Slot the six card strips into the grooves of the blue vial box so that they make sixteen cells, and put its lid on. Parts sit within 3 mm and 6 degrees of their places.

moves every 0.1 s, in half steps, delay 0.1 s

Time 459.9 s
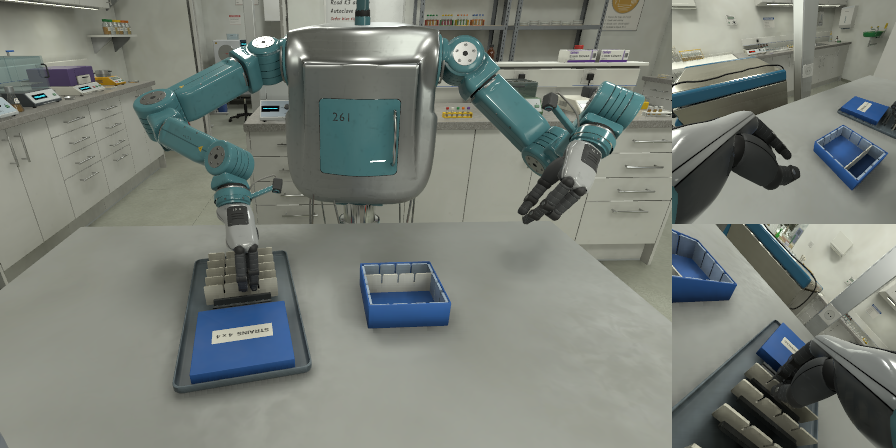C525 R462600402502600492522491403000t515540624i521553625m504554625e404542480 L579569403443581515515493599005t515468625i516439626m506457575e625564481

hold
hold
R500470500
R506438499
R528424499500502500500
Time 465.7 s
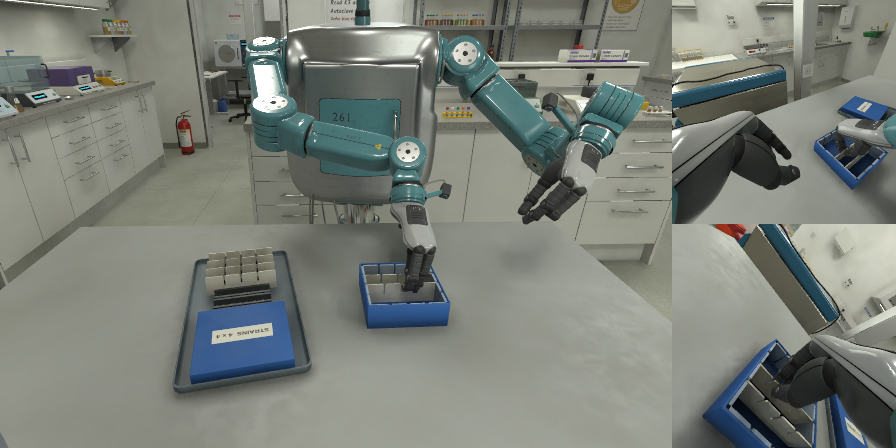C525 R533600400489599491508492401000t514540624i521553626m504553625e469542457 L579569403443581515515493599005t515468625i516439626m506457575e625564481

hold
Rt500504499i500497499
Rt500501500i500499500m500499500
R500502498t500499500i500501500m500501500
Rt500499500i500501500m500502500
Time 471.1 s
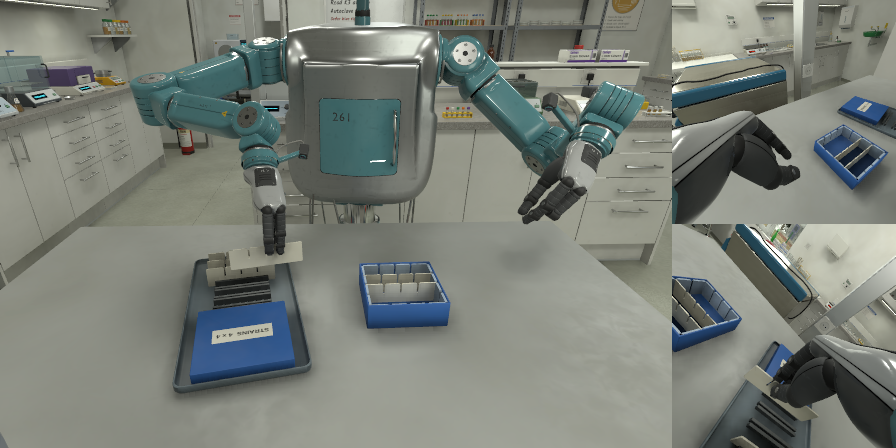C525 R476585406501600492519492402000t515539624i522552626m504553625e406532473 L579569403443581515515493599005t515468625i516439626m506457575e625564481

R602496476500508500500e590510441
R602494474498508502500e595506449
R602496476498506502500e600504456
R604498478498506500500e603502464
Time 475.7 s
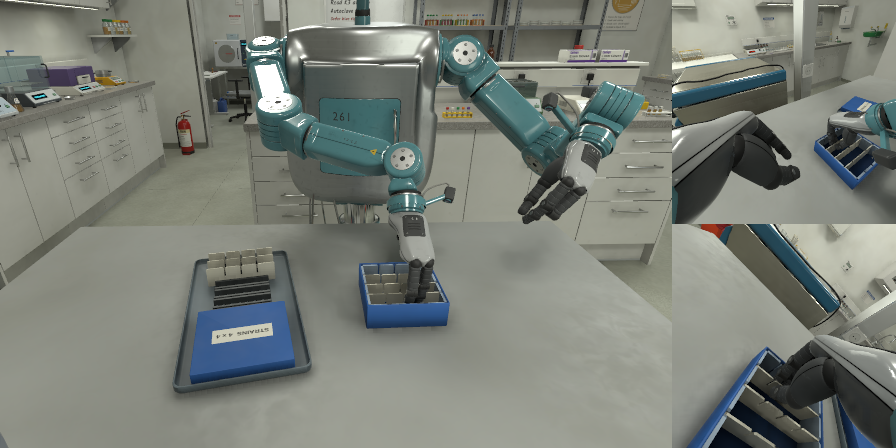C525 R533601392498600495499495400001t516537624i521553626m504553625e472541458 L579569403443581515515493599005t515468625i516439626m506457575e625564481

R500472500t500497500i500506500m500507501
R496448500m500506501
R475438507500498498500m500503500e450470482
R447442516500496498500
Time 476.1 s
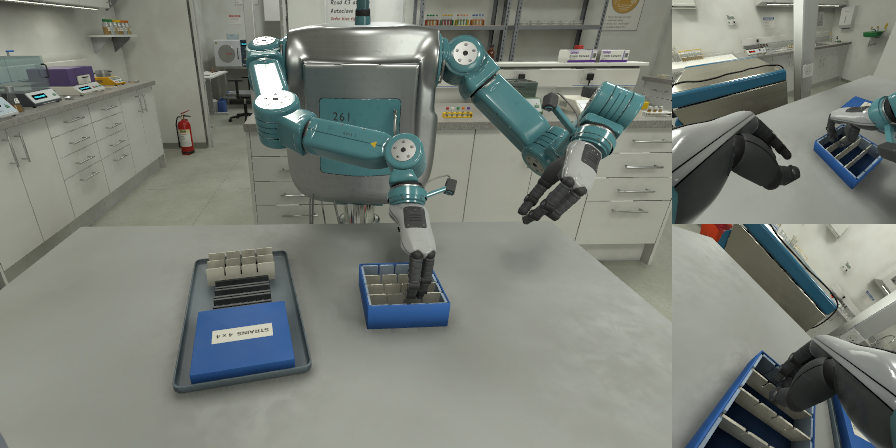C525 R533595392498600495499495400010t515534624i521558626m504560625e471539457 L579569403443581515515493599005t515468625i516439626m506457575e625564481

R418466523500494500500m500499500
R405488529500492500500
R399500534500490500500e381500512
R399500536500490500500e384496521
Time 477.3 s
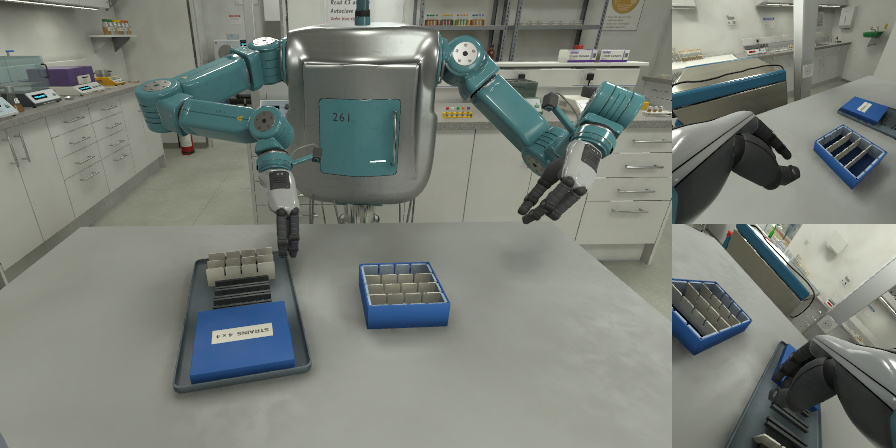C525 R476588412501600492517492402011t515534624i521560626m504560626e407535474 L579569403443581515515493599005t515468625i516439626m506457575e625564481

R426524523500494500500e448492558
R442530519500494500500e463500549
R467522512e479500529
R488508503
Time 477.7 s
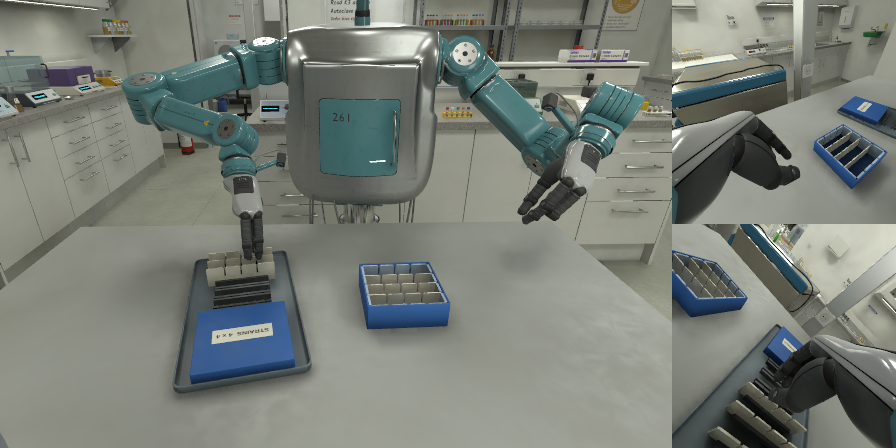C525 R461592417502600491522491403011t515534624i521560626m504560626e396533486 L579569403443581515515493599005t515468625i516439626m506457575e625564481

hold
hold
R498516500
R496532500
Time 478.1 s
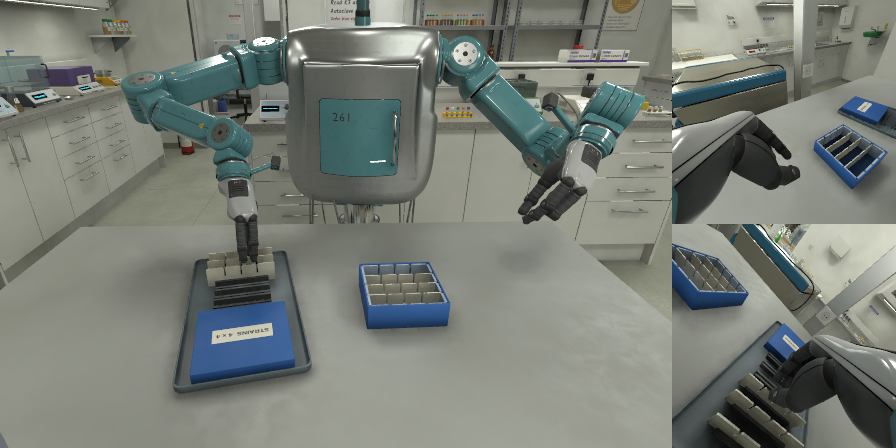C525 R459593417502600492522491403011t515534624i521560626m504560626e395533487 L579569403443581515515493599005t515468625i516439626m506457575e625564481

R496534500
R498524500
R500512500
R500506500
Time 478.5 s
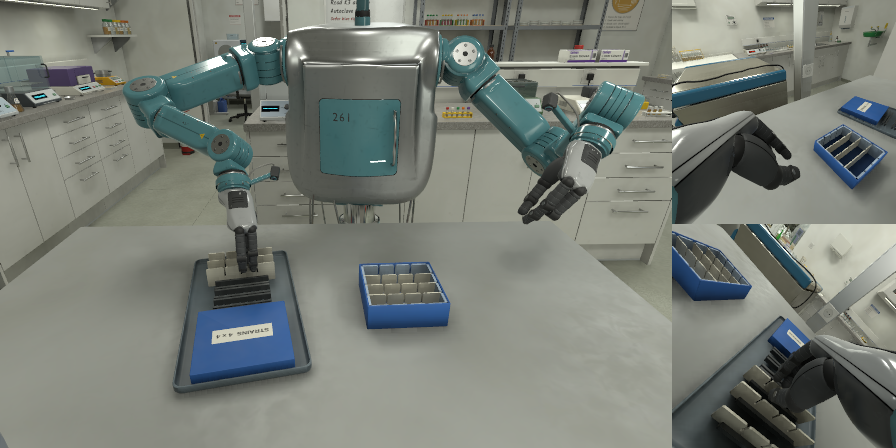C525 R459599417502600492522491403011t515534624i521560626m504560626e395536488 L579569403443581515515493599005t515468625i516439626m506457575e625564481

hold
hold
Rt500503500i500496500m500497500
Rt500505500i500494500m500494500
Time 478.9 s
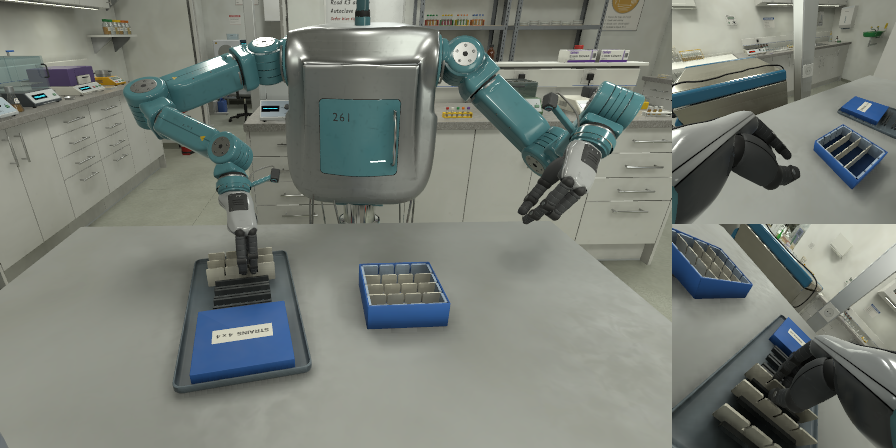C525 R459600417502600492522491403011t515534624i521560626m504560626e396536488 L579569403443581515515493599005t515468625i516439626m506457575e625564481

Ri500494500
Rt500505500i500493500m500494500
Rt500504500m500495500
Rt500500499i500497499m500499499
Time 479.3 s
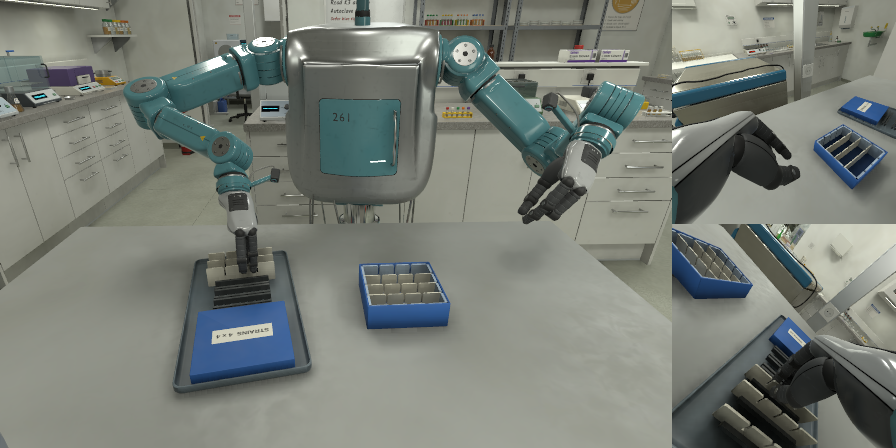C525 R459600417502600492522491403000t516539625i522553626m504554626e396536488 L579569403443581515515493599005t515468625i516439626m506457575e625564481

Rt500504498i499496498m500499498
Rt500507497i499496498
Rm500498499
R500494500 L496500500
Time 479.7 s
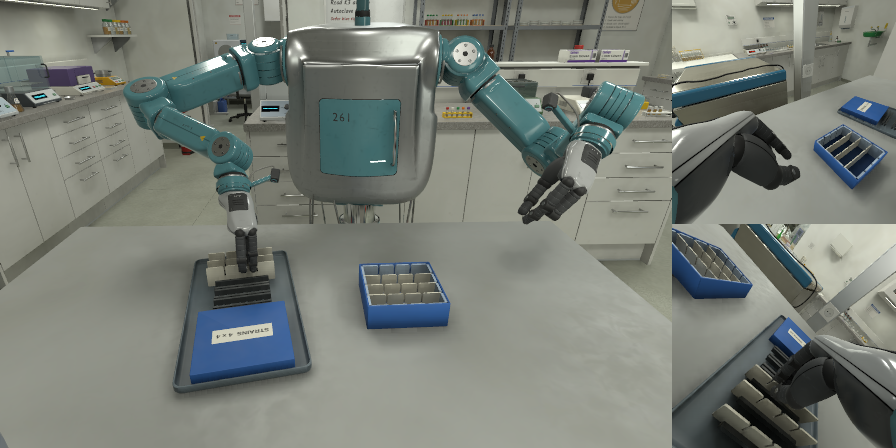C525 R459600417502600492522491403000t515539624i521552626m504553625e396536488 L579569403443581515515493599005t515468625i516439626m506457575e625564481

R500468500 L474500503503500510500
R502442500500502496500 L448498504506500519500
R506430499500504486500 L424498507507502527500
R510432499499508474500 L410498506508502533500
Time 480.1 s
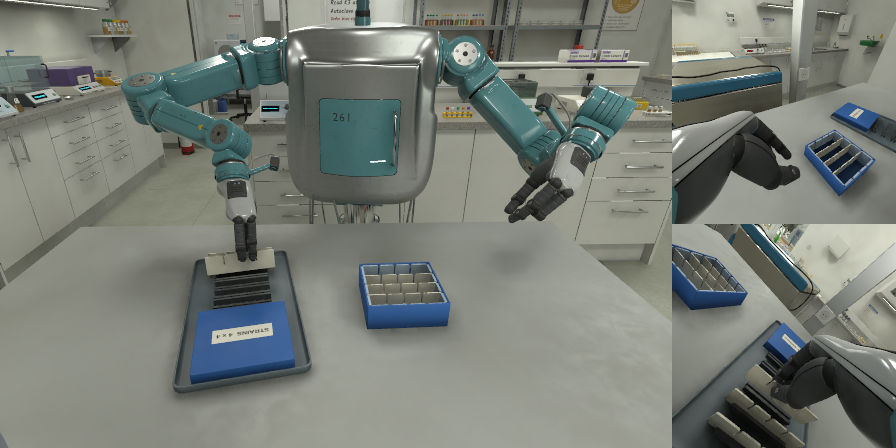C525 R459592417504600491521491403000t515539624i521552626m504553625e395534488 L572568404436575517516491598005t515468625i516439626m506457575e622566481

R514448500498510466500 L402500505508502537500
R516468502498510464500e487496524 L400500505508502537500e435542497
R516480500498510462500e489502523 L398502508508502537500e430542502
R516482498496512462500e491508523 L398502508508502537500
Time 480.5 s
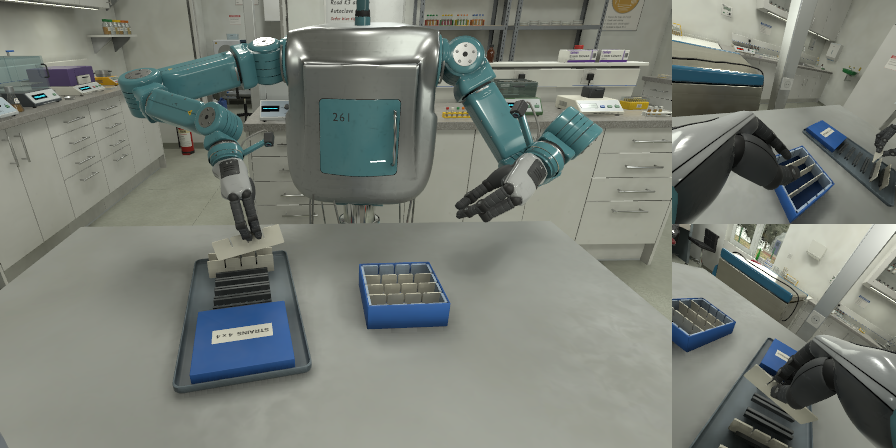C525 R463582417527596489512485402000t515539624i521552626m504553625e392531492 L550567405419555522521490597005t515468625i516439626m506457575e611574480

R516484500496512462500 L400502507510500537500
R516486502496510462500 L400500507510500535500
R516488502498510462500 L400500507508502535500
R516486500498512462500 L396502508508502535500e435524511
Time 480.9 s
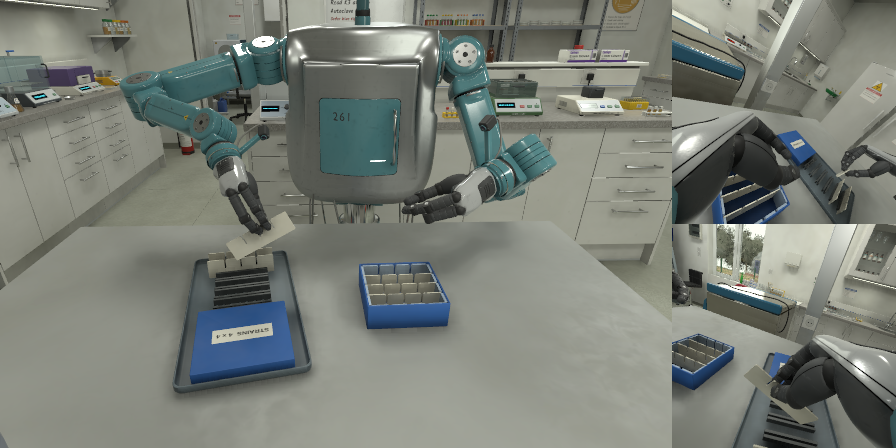C525 R467578417551585483499481402000t515539624i521552626m504553625e390534497 L529566407408530526524489596005t515468625i516439626m506457575e597581481

R518486500496512462500 L394502510508502533500e459514509
R518488500496510462500 L396502510507500529500e478504501
R518488500498510462500 L409502510505500524500e487500495
R518488502498512462500 L427504510504500518500e489498495
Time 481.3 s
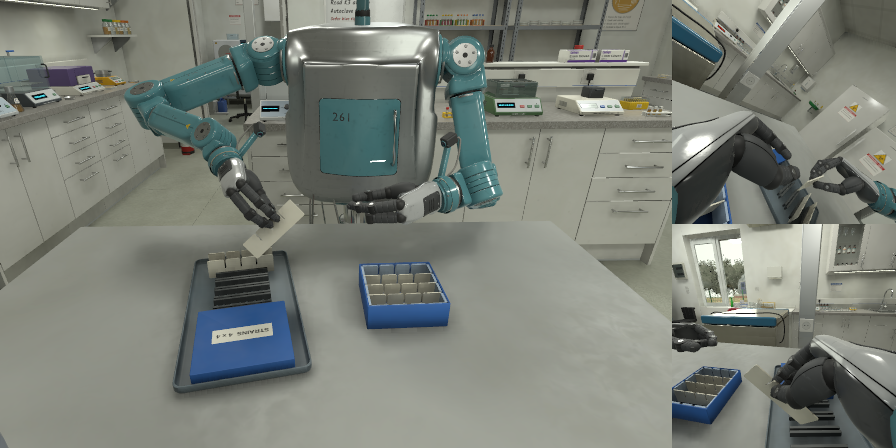C525 R472575417570567477486481403000t515539624i521552626m504553625e390539501 L506566409404507529528490595005t515468625i516439626m506457575e587584482

R520488502496512462500 L459502507e496498496
R522488501496512462500 Le500500498
R522488501496512464500 L500500500
R522488499496510464500
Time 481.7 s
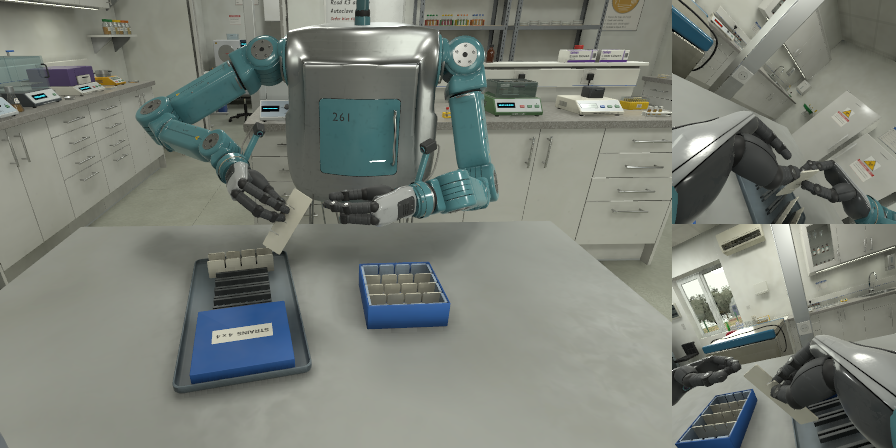C525 R477572417583546469473485405000t515539624i521552626m504553625e392550506 L499566411404501529529490595005t515468625i516439626m506457575e585584482

R520490500498510462500
R522490501498512462500
R522488501496512462500
R522488501496512462500
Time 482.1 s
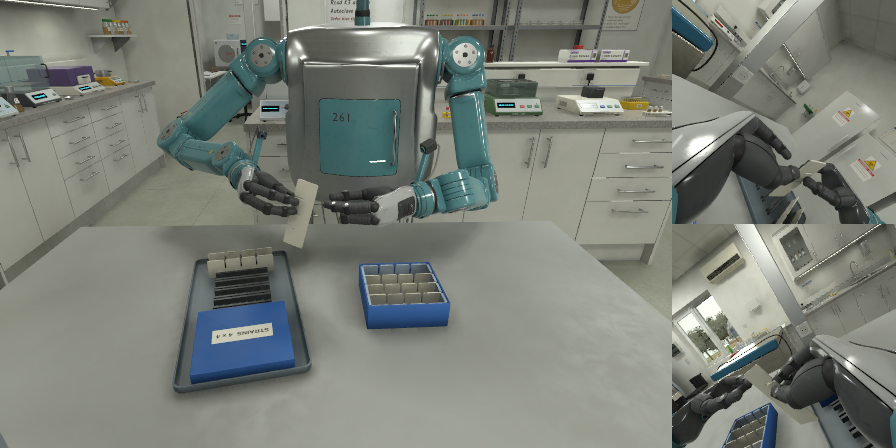C525 R482568417590521461462492408000t515539624i521552626m504553625e400564512 L499566410404501529529490595005t515468625i516439626m506457575e585584481

R518490502498510466500
R516492502499508474500
R510494501498506484500
hold
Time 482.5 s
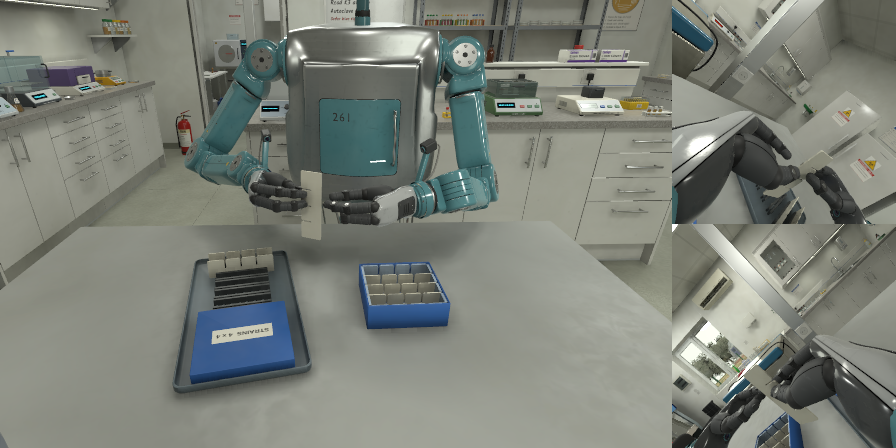C525 R485565417590501455455499410000t515539624i521552626m504553625e413578518 L499566410404502529529490595005t515468625i516439626m506457575e585584481

hold
hold
L494500505e504500502
R500500500 L491498509500500502500e508498501
L485498510e508498499
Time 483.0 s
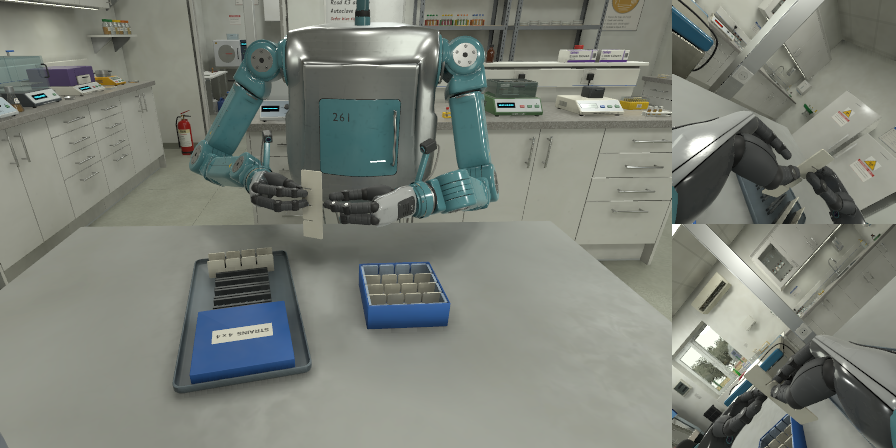C525 R485565417589500455455499411000t515539624i521552626m504553625e415579519 L499566411404501529529490595005t515468625i516439626m506457575e586584481

L481500508e504498498
L479500508e498500496
L481500506
L488500503
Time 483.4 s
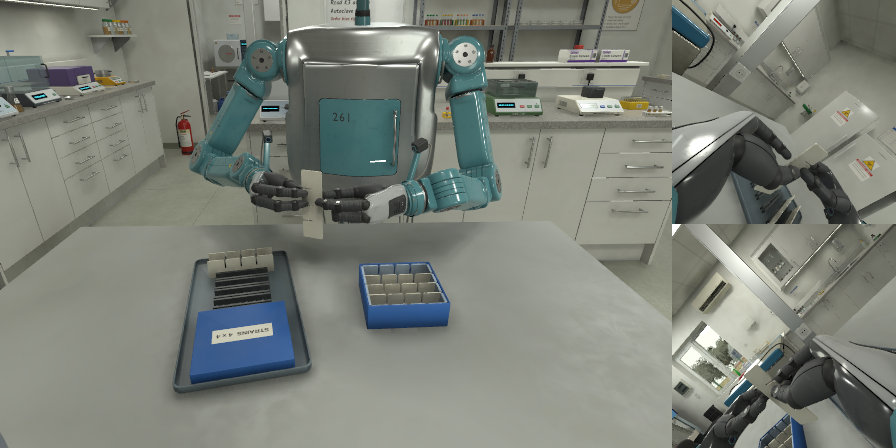C525 R485565417589500455455499411000t515539624i521552626m504553625e415579519 L495566413404501529529491595005t515468625i516439626m506457575e586584481

hold
hold
L500500500t500496500i500504500
Lt500494500i501506500
Li501506500
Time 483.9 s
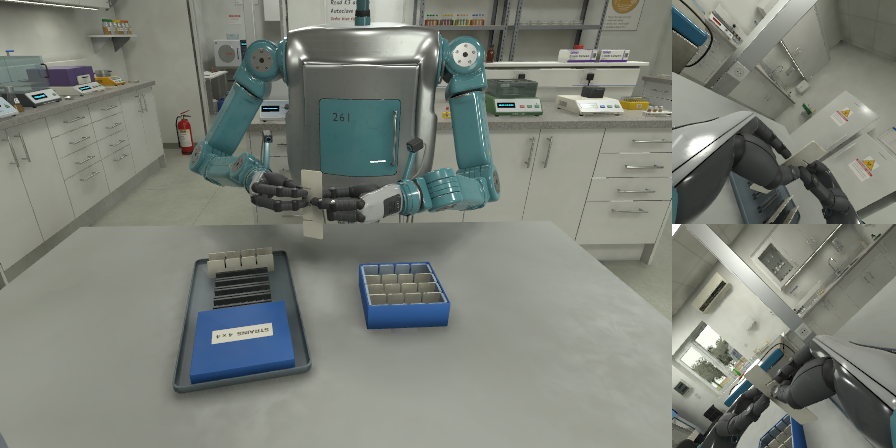C525 R485565417589500455455499411000t515539624i521552626m504553625e415579519 L493565413404501529529491595004t515468625i516439626m506457574e586584481

Lt500494500i501507500
Lt500495500i501506500
Lt500495499i500505499
Rt501506499m501499500 Li500505498m500500499
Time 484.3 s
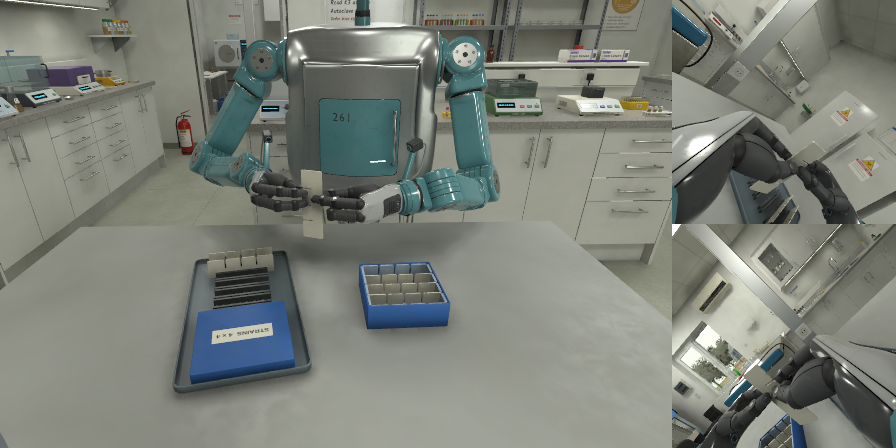C525 R485565417589500455455499411000t515539624i521552626m504553625e415579519 L493565413404501529529491595000t515461625i517446626m506457574e586584481

Lt501494497i501506497m500500497
Lt501493497i501505498
Li501503499m500500497
Lm500500497
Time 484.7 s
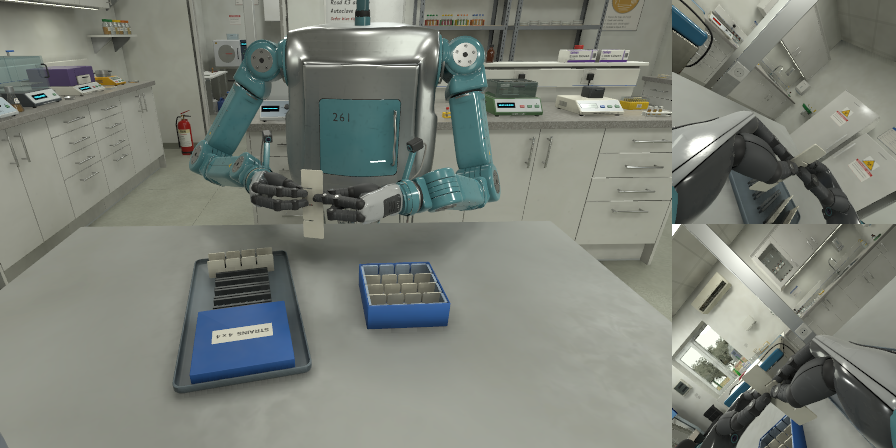C525 R485565417589500455455499411000t515539624i521552626m504554626e415579519 L493565413404501529529491595000t515462625i517450625m506457572e586584481

Rt501504499
Rt500501500i500499500m500499500 Lm500500497
R498500500t500499500i500501500m500501500
Rt500499500i500501500m500502500 Li500502499m500500497
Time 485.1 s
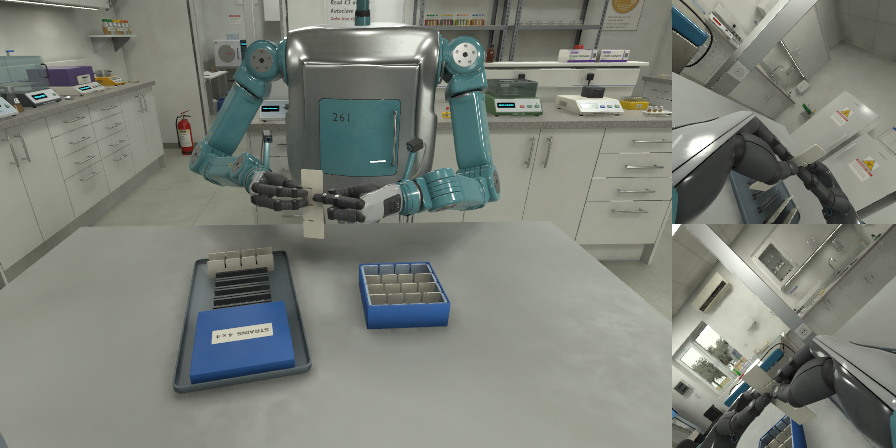C525 R485565417589500455455499411000t515539625i521553626m504554626e415579519 L493565413404501529529491595000t515462625i517450625m506457569e586584481

Rt500498500i500502500m500502500
R498500500t500498500i500503500m500503500
R494500503t500495500i500507500m500505500 L502500500498500498500m500499499
R477502511501498506500i500506500 L517502494493502495500
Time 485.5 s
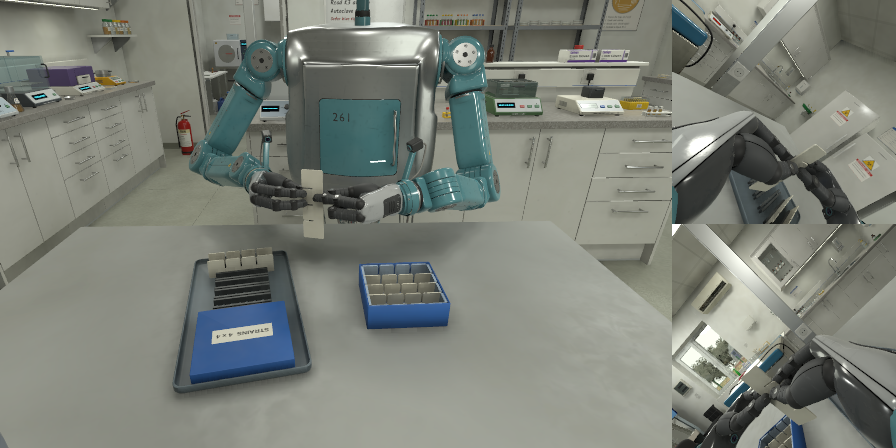C525 R485565417589500455455499411004t515537625i521555626m504556626e415579519 L493565413404501529529491595000t515462625i517450625m506457566e586584481

R460504519501496512500t500497500i500504500 L533504488489508491500
R458510519501492522500t500500499 L535508486480512486500
R467514512501490530500t500501500e428428488 L527510487474516483500
R476514505502490536500e433422474 L519510488472518481500
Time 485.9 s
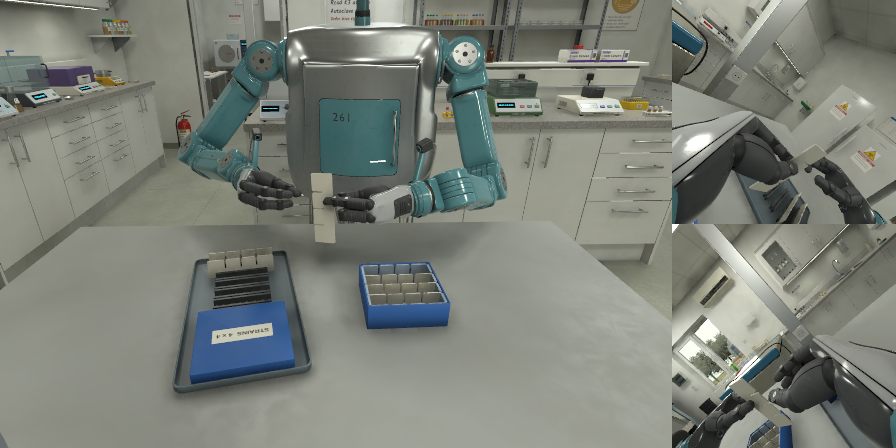C525 R478566420590508457457496410012t515533625i521560626m504560626e406573521 L499567412406509533533497594000t515462625i517450625m506456565e589582478

R480512502504490536500m500500499e444424470 L517510488471518479500
R484512502504488536500 L515510490473518479500
R484512502504488536500 L515508492473518479500
R482514502502490536500 L515508492471518479500
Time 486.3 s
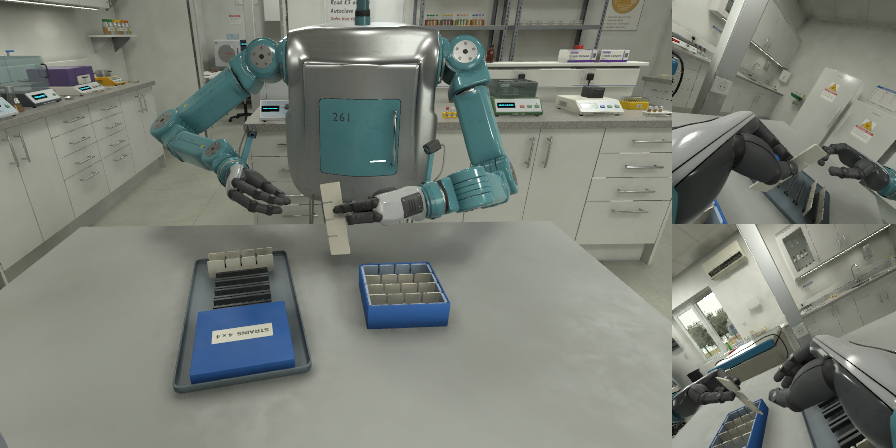C525 R474570421589528463465489407011t515534625i521560626m504560625e394557516 L502569410412527540544509590000t515462625i517450625m506456565e591577471

R482514502502490536500 L513508492471518479500
R484514502504490536500 L513510492472518481500
R486514502504490536500 L513510492474518481500
R486514502504488538500 L513510494473518479500
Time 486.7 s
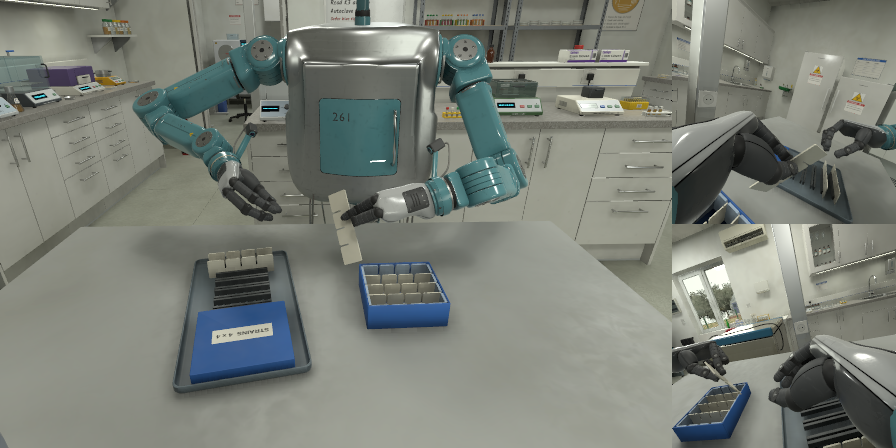C525 R470574422579554471477483404011t515534625i521560626m504560625e388544511 L506573408425551543559520579000t515462625i517450625m506456565e592572466

R486514504502488536500 L513512494471518479500
R484514502502488536500 L515512494471518479500
R486516502504490536500 L513512494471518479500
R486518502504490536500 L513510492471518479500
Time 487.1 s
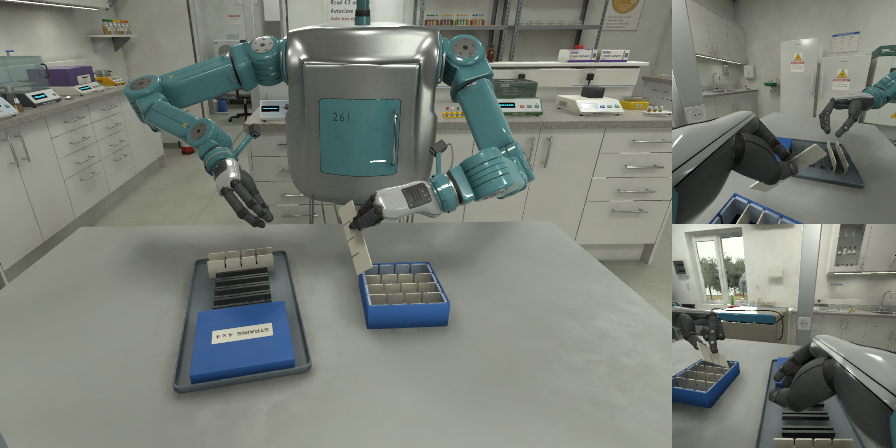C525 R466578422564574479490480402011t515534625i521560626m504560625e387536507 L509576407440569540572525565000t515462625i517450625m506456565e593567461

R490520503504488536500 L511512495473518479500
R488520503502488536500e505484477 L511512495473518479500
R488520503502490536500e507486475 L514512496472518481500
R488522501502490536500 L514514496472518481500
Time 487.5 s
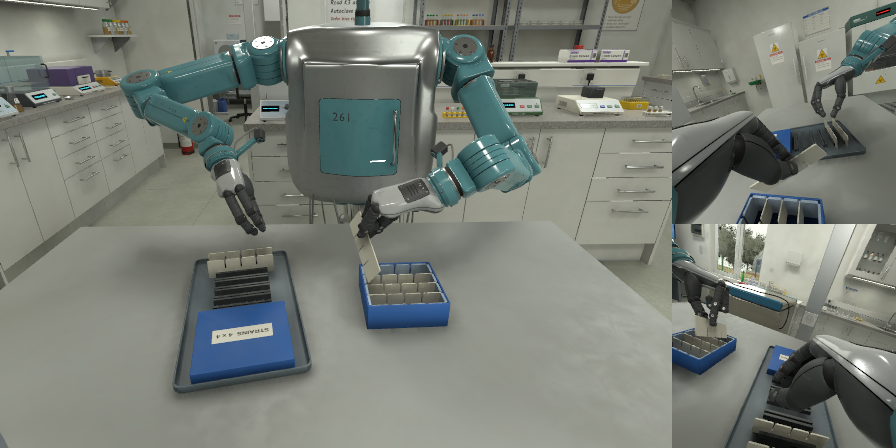C525 R463582423544588485503482402011t515534625i521560626m504560625e387533502 L513579405456584531583525550000t515462625i517450625m506456565e594563458

R490524501504490536500 L514516496471518479500
R488528501504490536500 L514514496471518479500t502492498
R488532503504490536500 L514514498473518479500
R490530503502490532500 L514516498473518479500
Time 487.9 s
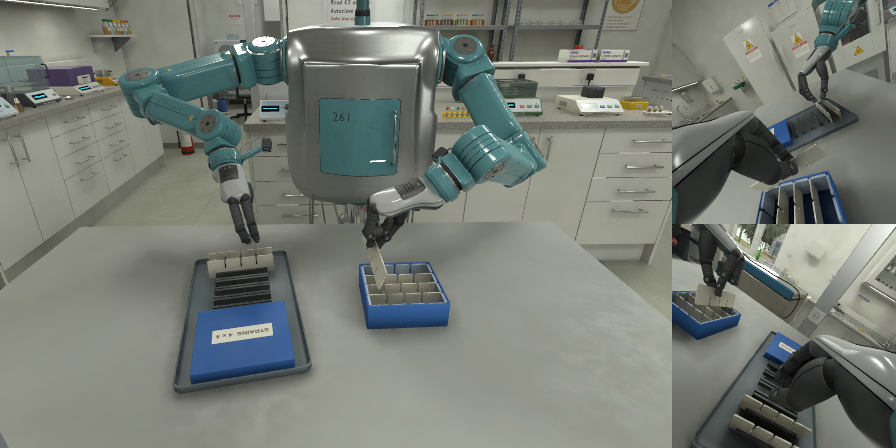C525 R460588424521597490514486402011t515534625i521560626m504560625e389532497 L516583404472595517592521533000t515462625i517450625m506456565e595561456

R492528501501492526500 L512518499474518481500
R496518500502496516500 L510516497474516483500
L508514497478514486500
R500500500 L506508499487508491500
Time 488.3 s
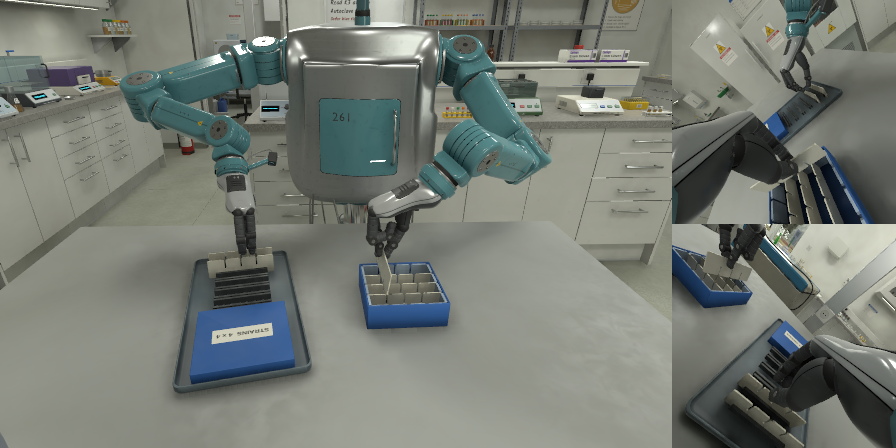C525 R457594424503600492522491403011t515534625i521560626m504560625e392533493 L520586403487599501598513518000t516462625i517450625m506456565e596559455

hold
L500500500
hold
hold
hold
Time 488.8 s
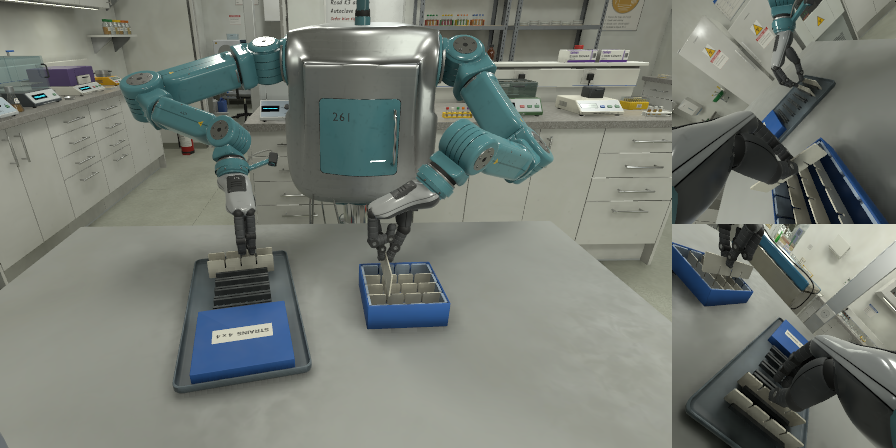C525 R457594424502600492522492403011t515534625i521560626m504560625e392533493 L520587402491599495599510514000t516462625i517450625m506456565e597559455

R500518498 L496506498501496492500
R500534496 L492512497502492484500
R500536498 L492514499503494488500
R500526500 L496514500
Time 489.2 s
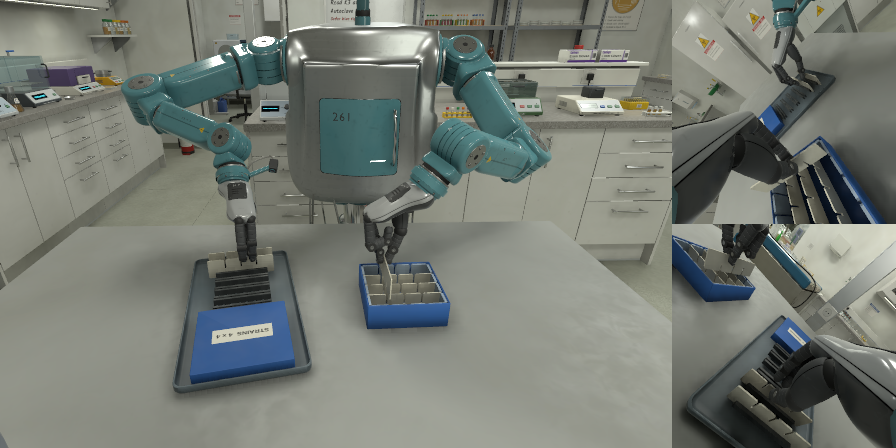C525 R457598424502600492522492403011t515534625i521560626m504560625e392535493 L519589402498600496598503517000t516462625i517450625m506456565e595558454

R502514500 L500510504
L498504504
L498502502502500500500
L498502498506500499500
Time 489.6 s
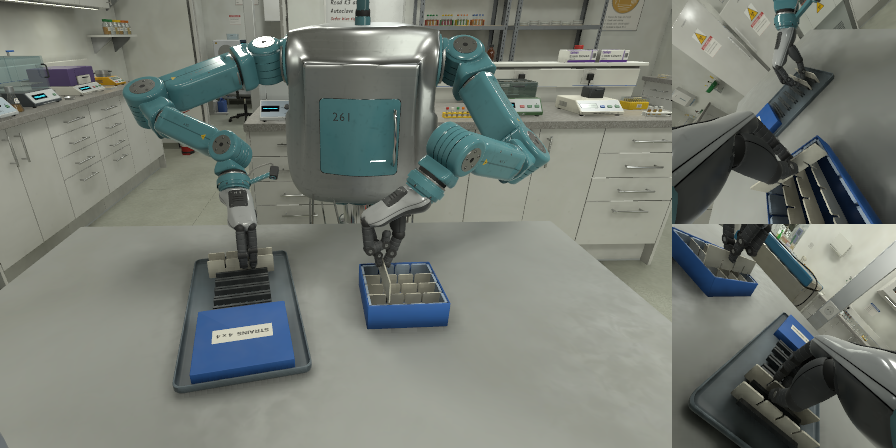C525 R457601424503600492522492403011t515534625i521560626m504560625e393537493 L519591403498600496598502518000t516462625i517450625m506456565e594558454

L504504498
L506502497
L502504498
L498504498
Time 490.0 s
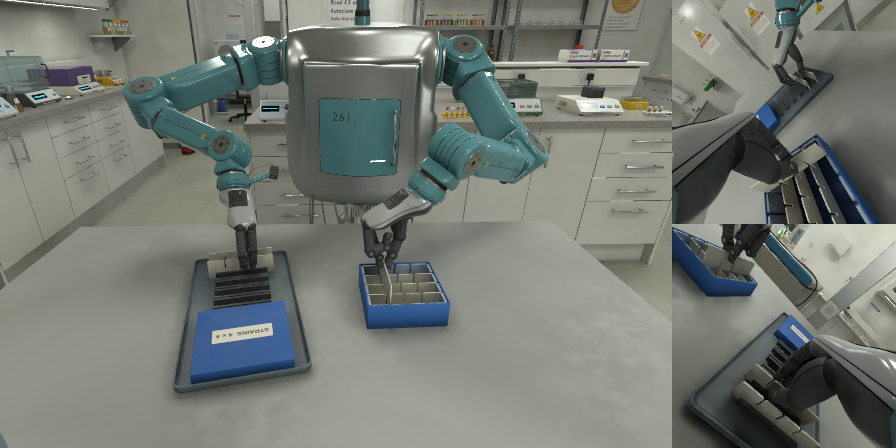C525 R457601424503600492522492403011t515534625i521560626m504560625e393537493 L520591402499600499598501518000t516462625i517450625m506456565e594558454

L498504500
L500504500
L502504500
hold
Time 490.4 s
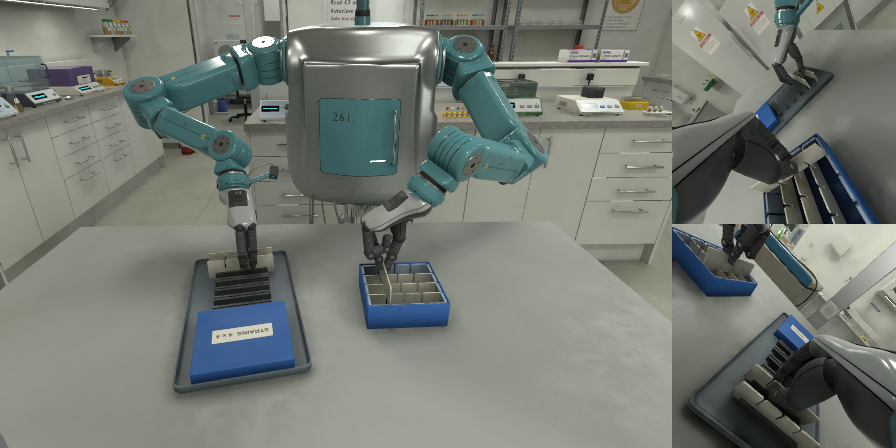C525 R457601424503600492522492403011t515534625i521560626m504560625e393537493 L520592402499600499598501518000t516462625i517450625m506456565e593558454

hold
hold
Rt500506500i500494500m500496501 L500510502
L500522502
Rt500506500i500493500m500495500 L500532502
